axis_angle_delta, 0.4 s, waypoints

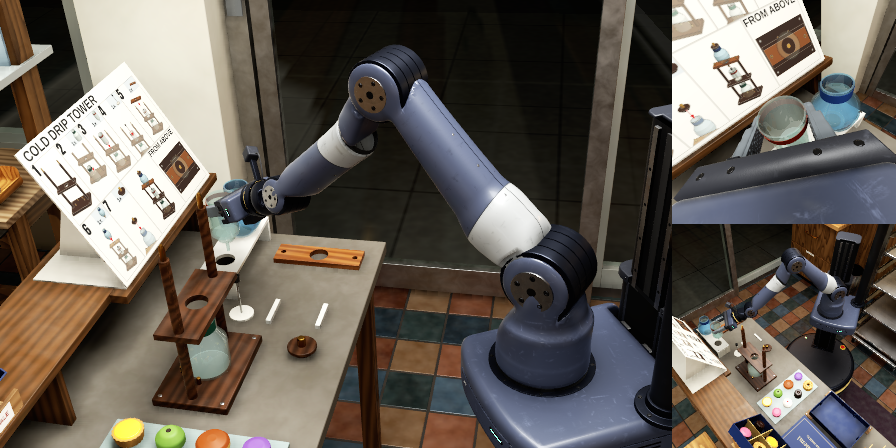R 475 -570 192, 49 -77 -42, -84 -54 1, 57. Base. Camera 583 888 1031, -19 -82 -53, -96 27 -7

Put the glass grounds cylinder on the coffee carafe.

position: -6.2 9.3 11.0; rotation: 0.01 -0.02 1.00 16.0; gripper: 4.7
base: 0.0 0.0 0.0
